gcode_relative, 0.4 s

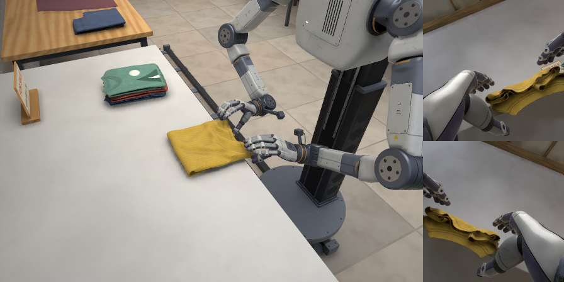R 374 -78 2, 87 34 -35, 38 0 93, 89, tips 15 -5 124, 21 99 125, 4 99 125, -12 98 122, -28 98 105. L 375 76 4, 87 -34 -35, -37 0 -93, 88, tips 15 5 125, 21 -98 126, 4 -98 125, -12 -99 122, -27 -95 107. Base. Camera 798 653 685, -32 -67 -67, -90 43 0

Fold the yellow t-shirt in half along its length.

T1 G91 G1 X19.8 Y-0.2 Z-0.5 A0.0 B0.0 C0.0 S89.2
T2 G91 G1 X19.7 Y-0.6 Z-0.9 A0.0 B0.0 C0.0 S88.2
